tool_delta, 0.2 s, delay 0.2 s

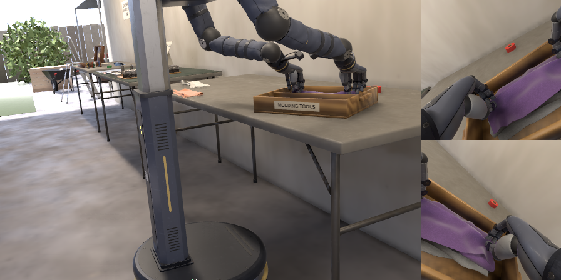R 486 237 1464, 10 97 23, 62 -25 74, 0, tips 16 44 122, 21 58 125, 4 56 125, -12 53 122, -27 54 109. L 331 237 1591, 21 97 14, -62 25 -74, 0, tips 15 -44 122, 21 -57 126, 4 -54 124, -12 -51 122, -27 -52 109. Base. Camera 1086, -2 25 97, 100 8 0

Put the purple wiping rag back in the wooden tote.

R499509509497500500500t501510496i500492497m500497499r500500500l500500500 L500490507504500500500t501488495i499510496m500504499r500500500l500500500 B500500500
